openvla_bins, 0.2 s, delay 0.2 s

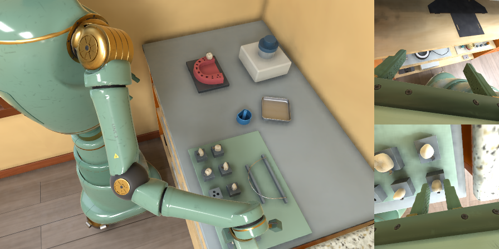R 137 328 805, 1 55 83, 28 80 -53, 27. L -248 -166 1296, 74 52 43, -16 75 -64, 110. Base. Camera 1787, -1 -56 -83

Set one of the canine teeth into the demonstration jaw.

128 128 128 128 128 128 63 128 128 128 128 128 128 255 128 128 128
